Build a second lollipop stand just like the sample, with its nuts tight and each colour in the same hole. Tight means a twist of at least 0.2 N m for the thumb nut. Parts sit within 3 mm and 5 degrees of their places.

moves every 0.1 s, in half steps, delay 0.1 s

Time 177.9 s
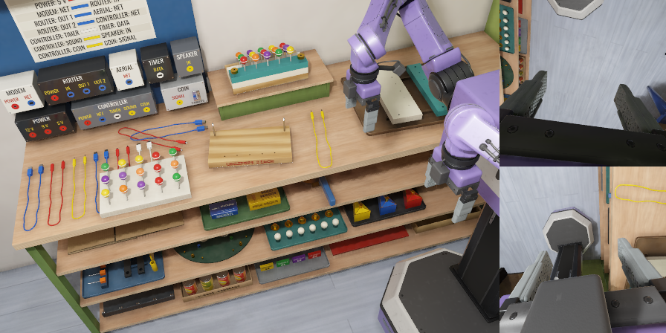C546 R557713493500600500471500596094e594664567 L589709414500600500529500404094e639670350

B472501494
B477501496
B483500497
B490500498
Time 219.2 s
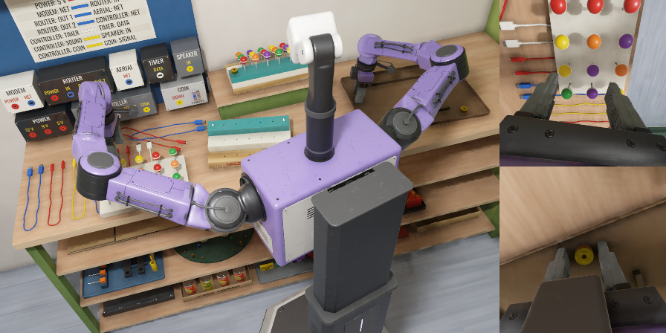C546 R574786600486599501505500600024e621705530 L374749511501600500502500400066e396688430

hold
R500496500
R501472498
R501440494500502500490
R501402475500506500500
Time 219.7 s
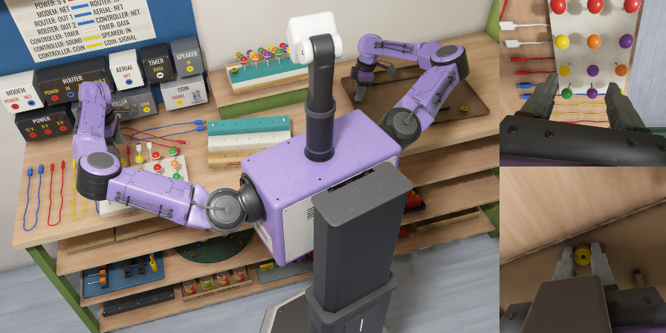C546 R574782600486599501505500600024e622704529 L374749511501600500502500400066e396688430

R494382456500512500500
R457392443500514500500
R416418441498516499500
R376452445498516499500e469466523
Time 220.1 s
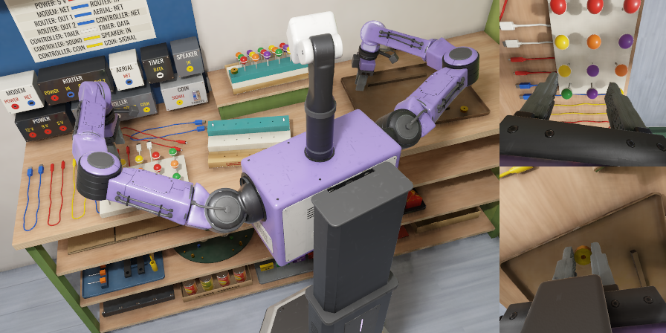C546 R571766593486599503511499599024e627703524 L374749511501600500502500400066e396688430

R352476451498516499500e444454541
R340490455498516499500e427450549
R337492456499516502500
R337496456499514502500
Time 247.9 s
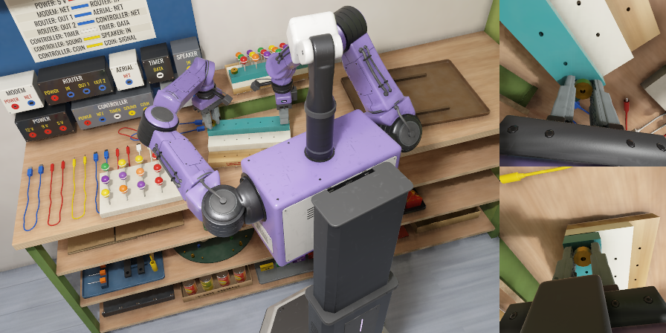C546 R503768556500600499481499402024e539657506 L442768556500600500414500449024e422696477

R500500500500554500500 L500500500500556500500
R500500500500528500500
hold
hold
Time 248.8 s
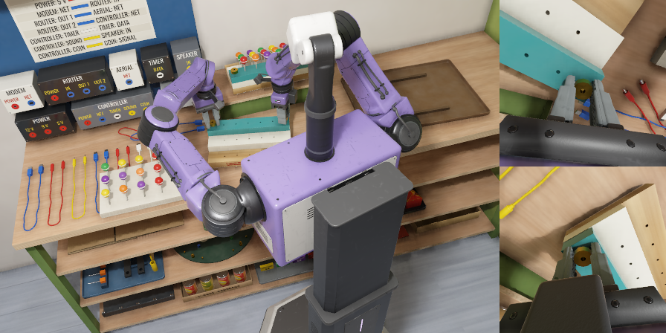C546 R503768556500600499470499405039e538657504 L442768556500600500409500459038e422696477

R500500500500388500500e542496538 L500500500500392500500
R500500500500370500500 L500500500500374500500
R500500500500364500500 L500500500500368500500
R500500500500362500500 L500500500500366500500
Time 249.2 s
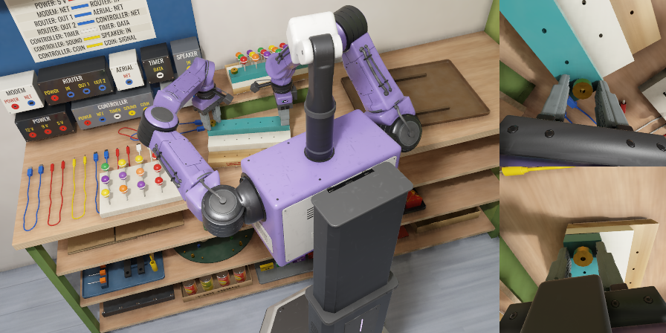C546 R504768556501600500532499405037e545656511 L442768556500600500448500415038e422696477

R500500500500362500500 L500500500500364500500
R500500500499362502500e558512550 L500500500500364500500
R500500500499362502500 L500500500500364500500
R500500500499360502500 L500500500500364500500
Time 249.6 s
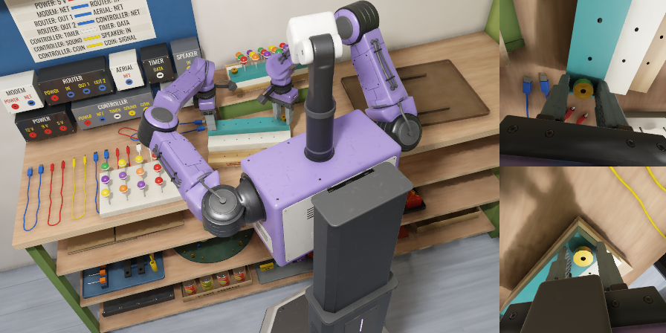C546 R504768556500600500594500466037e554658518 L443768556500600500533500405038e422697477

R500500500500360500500e557524549 L500500500500364500500
R500500500500362500500 L500500500500364500500
R500498500500362500500 L500500500500366500500
R500500500500362500500e553538544 L500500500500366500500
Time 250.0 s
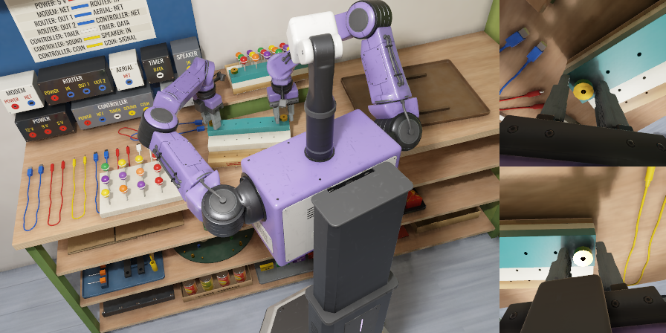C546 R504768556500600500594500535037e563662526 L443768556501600500585500447038e422697477

R500500500500362500500 L501500498499364502500
R500500500500362500500 L501500498499364502500
R500500500500362500500 L501500498500364500500e500496500
R500500500500360500500e542548538 L500500500502364501500
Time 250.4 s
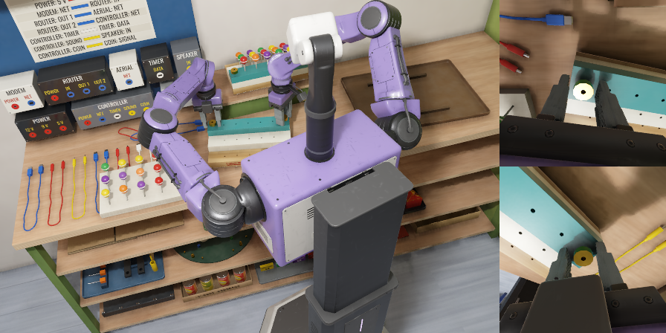C546 R504768556500600500540500592037e571669533 L443768556500600500597500522038e422698476

R500500500499360502500 L500500500502364501500
R500500500499362502500 L500500500500364500500
R502500501500362500500e533548527 L500498500500366500500
R500500500500362500500 L500500500500366500500
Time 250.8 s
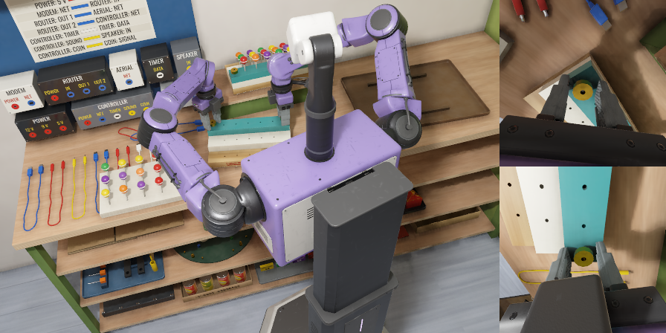C546 R504768557500600499452500588037e577677538 L443768557500600500545500589038e422698476

R500498500500362500500 L500500500500364500500
R500498500500362500500e523544519 L501500498500364500500
R500500500499360502500 L500500500500364500500
R500500500499360502500 L500500500500364500500
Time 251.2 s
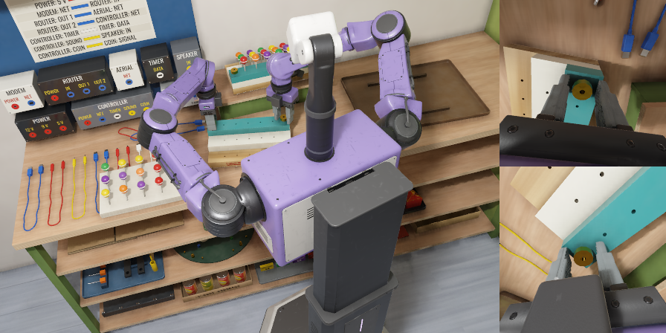C546 R503768557500600500407501537037e581685542 L443768557499600500478500598038e421698476

R500500500499364502500e517544515 L500500500500364500500
R500500500502384501500 L501500498500364500500
R500500500502410501500 L501500498500368500500
R500500500500444500500 L500498500500386500500
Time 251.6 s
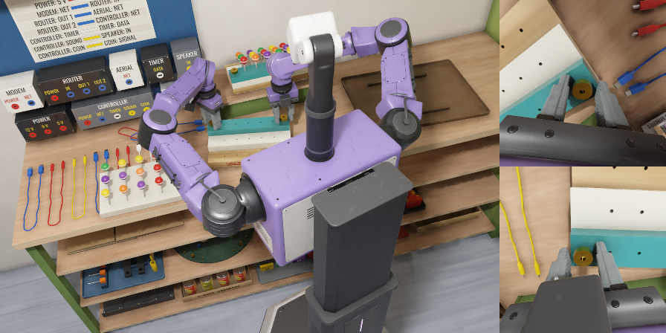C546 R503768556500600499407500464037e583691544 L442768557499600500416500554038e421699476

R500500500500476500500 L500498500500414500500
R502500501500512500500 L500500500500466500500
R500500500500544500480 L500500500500518500480
R500500500500580500500e494480494 L500500500500570500500
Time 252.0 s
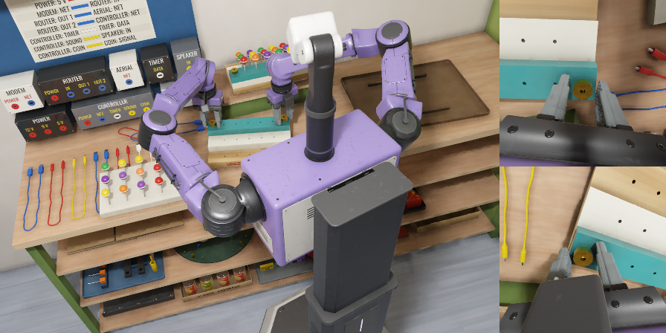C546 R503768556500600500411500454037e583690544 L442768557499600499401499515037e421699476

R500500500500608500500 L498500499500606500500
R500500500500624500500 L498500499500626500500
R500500500500632500500e485462486 L498500499500634500500
R500500500500634500490 L498500499498634499490
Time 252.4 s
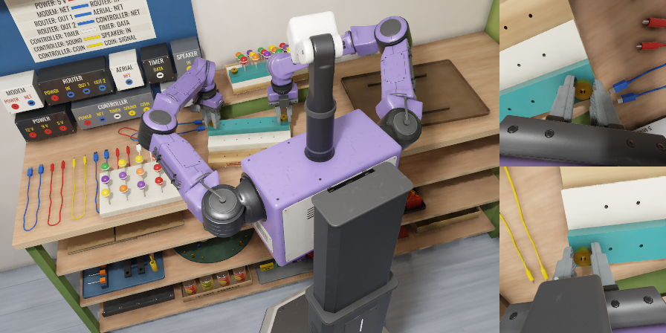C546 R503768557500600500401500512024e581685542 L443768557499600500426500567025e421699476

R500500500501636498500 L498500499498636499500
R500500500501636498500e477458481 L498500499500636500500
R500500500499636497500 L498500499500636500500
R500500500498636499500 L497500501500636500500
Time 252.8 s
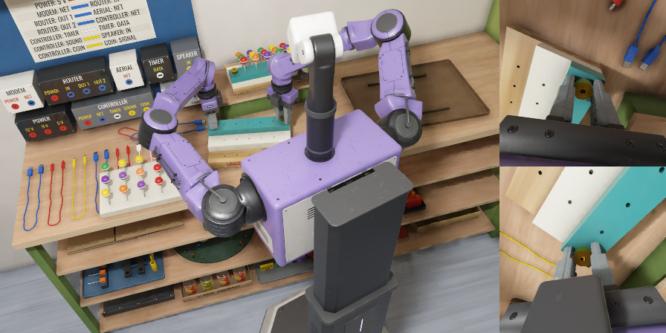C546 R504768557500600500438500578024e578678539 L443768557500600500494500600025e421698476

R500500500500636500500e469456474 L497500501500636500500
R500500500500636500500 L497500501500636500500
R500500500501636498500 L497500501500636500500
R500500500501636498500e460456466 L499500502500636500500
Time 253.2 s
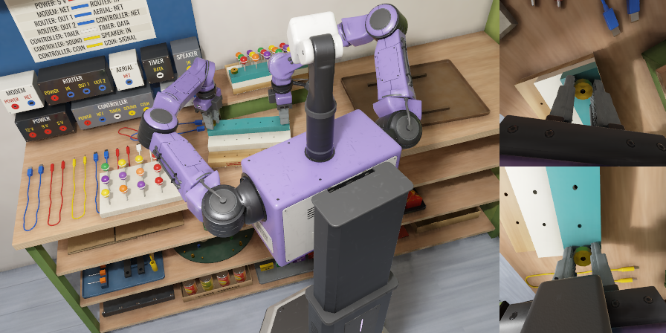C546 R504768557499600500511500599024e572670534 L443768556500600500566500575025e422698476

R500500500499636497500 L499500502500636500500
R500500500500634500500 L499500502500636500500
R500500500500634500500 L499500502500636500500
R500500500501634498500e449466457 L499500502500636500500
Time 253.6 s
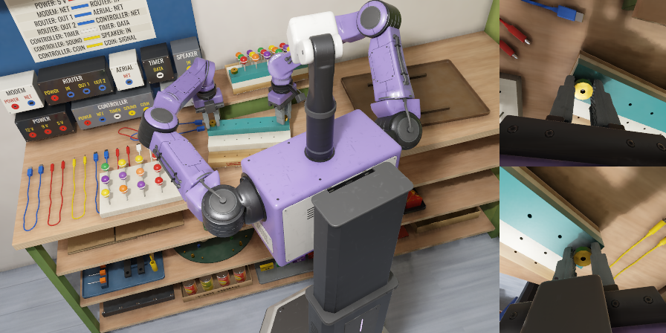C546 R504768556500600500584500555024e565664528 L443768556500600500600500497025e422697477

R500500500501636498500 L499500502501636498500
R500500500501636498500 L499500502501636498500
R500500500501636498500 L500500500501636498500
R500500500501636498500e447482456 L500500500500636500500
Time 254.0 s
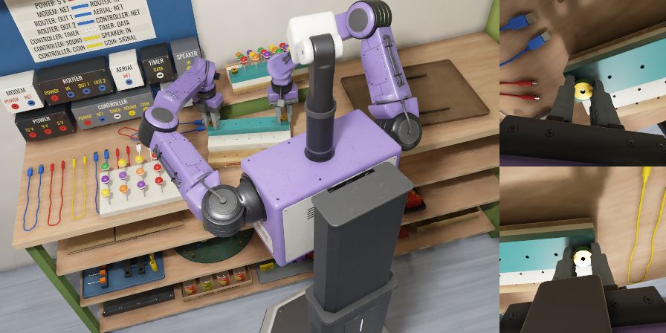C546 R504768556500600500598500480024e556659520 L443768556500600500568500427025e422697477

R500500500500634500500 L500500500500636500500
R500500500500634500500 L500500500500636500500
R500500500500634500500 L500500500500636500500
R500502500501636498500 L500500500500634500500
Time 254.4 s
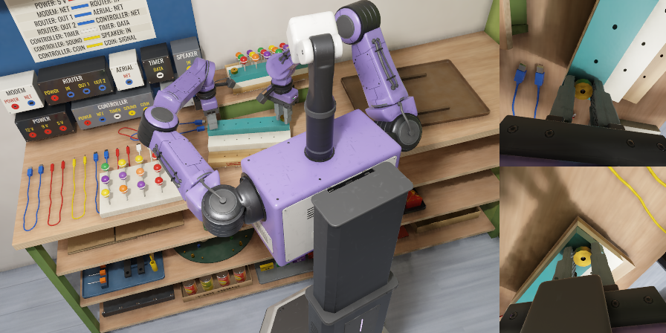C546 R504768556500600499563500422024e548657513 L443768556500600500507500400025e422697477

R500502500501636498500 L500500500500634500500
R500502500501636498500e449504457 L500500500500636500500
R500502500501630498500 L500500500500632500500
R500500500501612498500 L500500500500614500500
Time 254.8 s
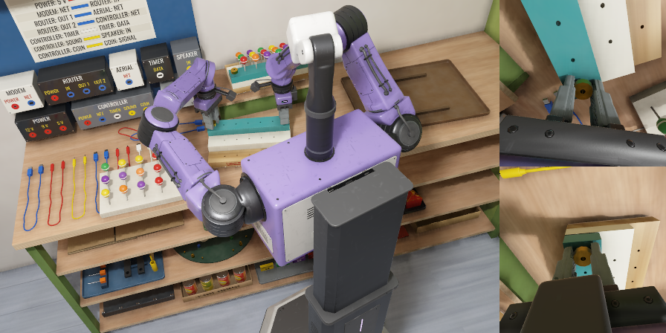C546 R503768556500600499480499402024e539657506 L442768556500600500428500430025e422696477

R500500500501588498500e482504484 L500500500500590500500
R500500500501556498500 L500500500500556500500
hold
R500500500500510500500 L500500500500510500500
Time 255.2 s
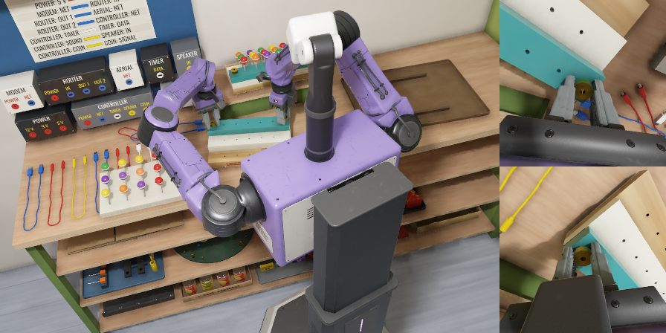C546 R503768556500600500445500417024e537657503 L442768556500600500407500463025e422696476

hold
hold
hold
R500500500500478500515 L500500500500478500514
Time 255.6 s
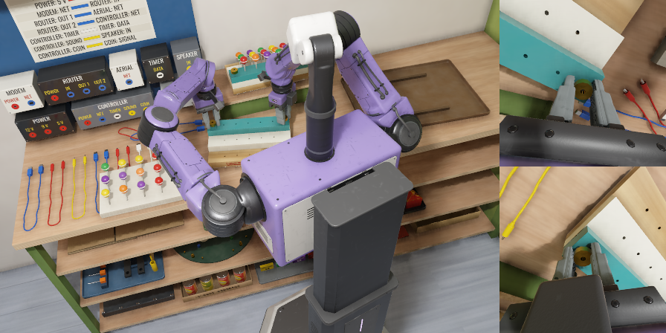C546 R503768556500600500443500418024e537657504 L442768556500600500406500465025e422696477

R500500500500452500513 L498500499500454500513
R500500500500418500500 L500500500500418500500
R500500500500392500500 L500500500500392500500
R500500500500374500500e549496542 L500500500500374500500
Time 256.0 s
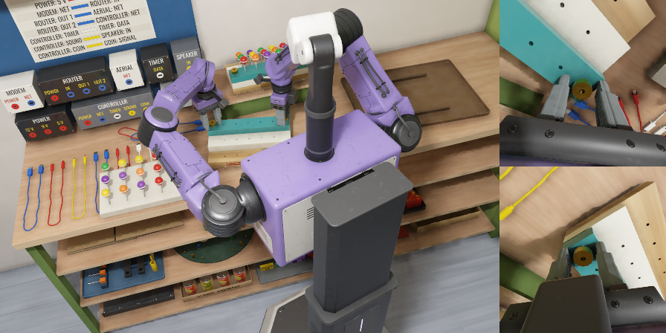C546 R503768556501600500487500401037e540657507 L442768556500600500433500426038e422696477

R500500500500368500500 L500500500500368500500
R500500500499366502500 L500500500500366500500
R500500500499364502500 L500500500500364500500
R500500500499364502500e555510548 L500500500500364500500
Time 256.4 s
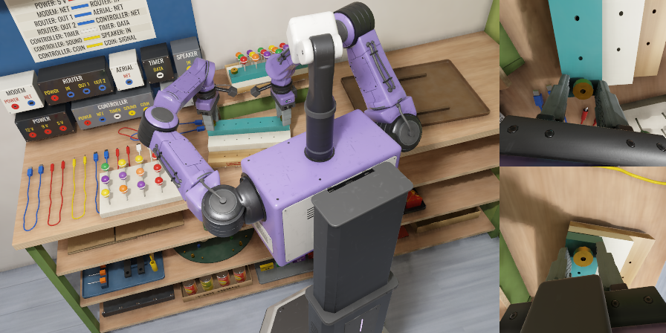C546 R504768556500600500553500415037e549657514 L442768556500600500494500400038e422697477

R501500498500364500500 L500500500500364500500
R501500498500366500500e555520548 L501500498500364500500
R500498500500366500500 L501500498502364501500
R502500501500366500500 L500500500502366501500
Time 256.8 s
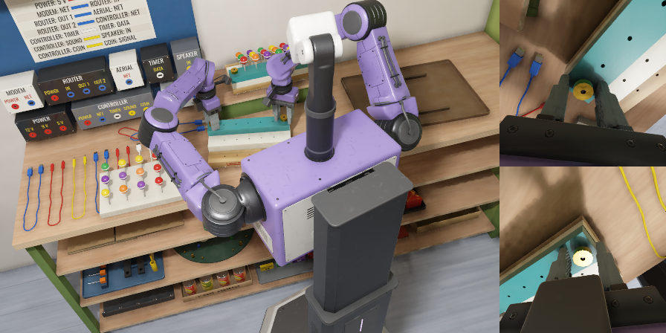C546 R504769555500600500597500477037e558660522 L443768556500600500566500425038e422697477

R502500501500366500500e553532547 L500500500500366500500
R500500500500366500500 L500500500500364500500
R499500502500364500500 L500500500500364500500
R499500502500364500500 L500500500500364500500
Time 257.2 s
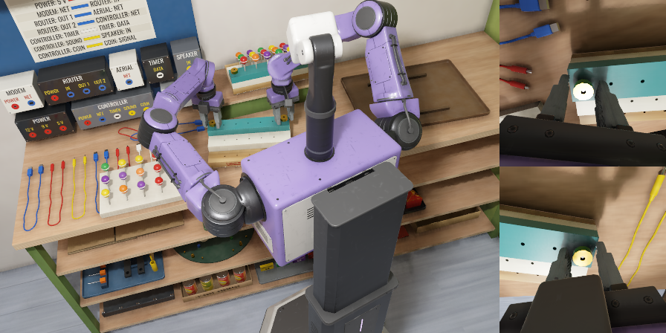C546 R504768556500600500580500560037e567665529 L443768556500600500600500503038e422698477

R500500500499364502500e546544540 L500500500500364500500e502496501
R500500500499366502500 L500500500500364500500
R500500500500366500500e542548535 L500498500500364500500
R500500500500366500500 L501500498500366500500
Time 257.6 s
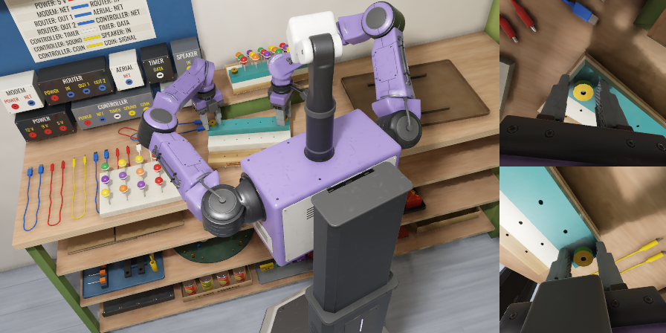C546 R504769557500600500524500597037e574672535 L443768557500600500576500565038e422698477

R500500500500366500500 L501500498500366500500
R500500500500364500500e529548525 L500500500499364502500
R500500500500364500500 L500500500499364502500
R500500500500364500500 L500500500500364500500
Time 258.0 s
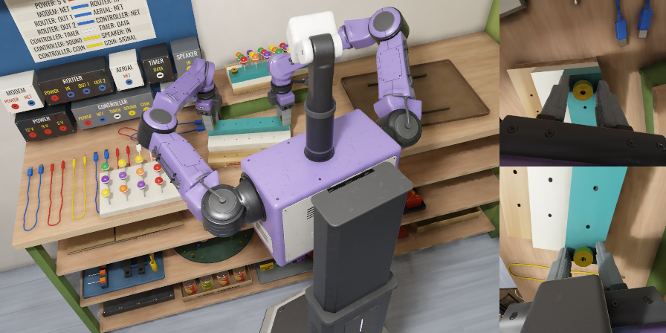C546 R504768557500600500440500580037e579680540 L443768557499600500498500600038e422698477

R500500500499366502500e522544518 L500500500500364500500
R500500500499366502500 L500500500500364500500
R500500500500364500500e521544515 L500500500500364500500
R500500500500364500500 L500500500500366500500
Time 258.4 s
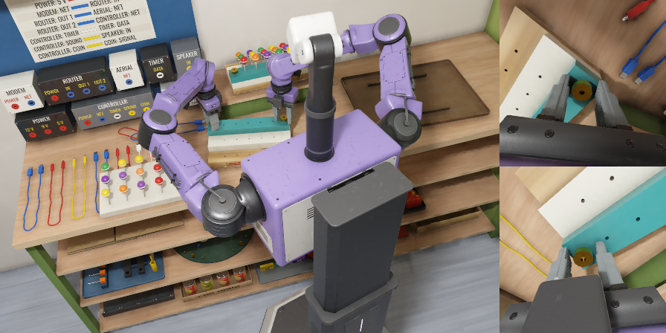C546 R503768557500600499403500524037e582687543 L442769557500600500435500576038e421699477

R500500500500368500500 L500500500500368500500
R500500500499386502500 L501498498500386500500
R500500500499414502500e512528507 L501498498500414500500
R501500498500466500500 L501498498500466500500
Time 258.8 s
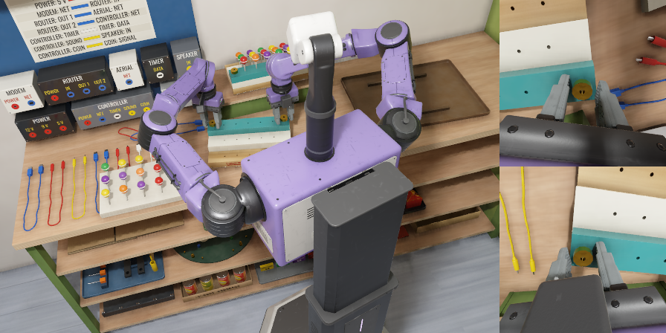C546 R503768556500600499409500458037e584692544 L442768557500600500402500519038e421699476

R501500498500520500480 L500500500500518500480
R500500500502570501500 L500500500500570500500
R500500500500606500500e491472492 L500500500500606500500
R500500500500626500500 L500500500500626500500
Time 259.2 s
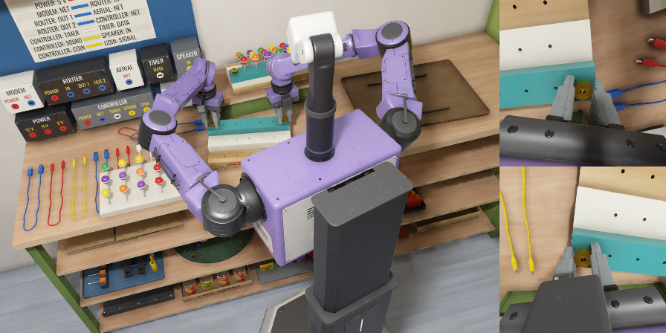C546 R503769556500600500401500483024e583690544 L442768557500600500410500544025e421699476

R500500500500634500500e486464489 L500500500500632500500
R500500500501634498500 L500500500500634500490
R500500500501636498490 L500500500500636500500
R500500500501636498500e480460483 L498500499500636500500
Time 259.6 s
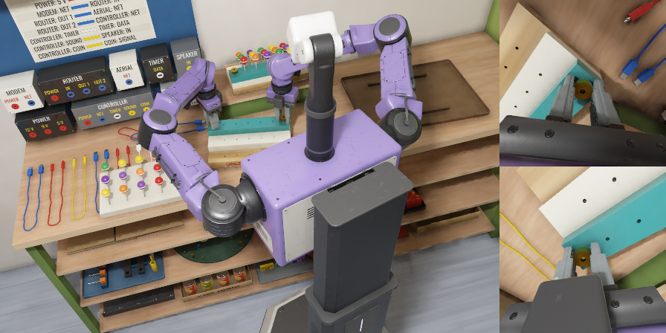C546 R504769557500600500423500564023e581684541 L443768557499600500475500597025e421698476

R500500500501636498500 L498500499500636500500
R501500498500636500500 L500500500500636500500
R501500498498636499500 L500500500500636500500
R501500498498636499500e471456475 L500500500500636500500
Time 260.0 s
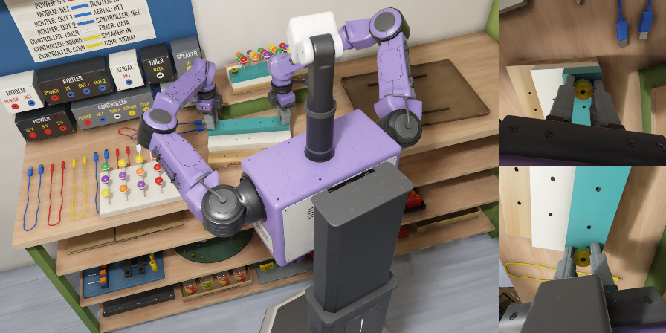C546 R504769557500600500491500600023e577676538 L443768556500600500551500586025e421698476

R501500498498634499500 L500502500500636500500
R501500498498634499500 L500502500500636500500
R501500498498636499500e461458469 L500502500500636500500
R501500498499636497500 L500502500500636500500
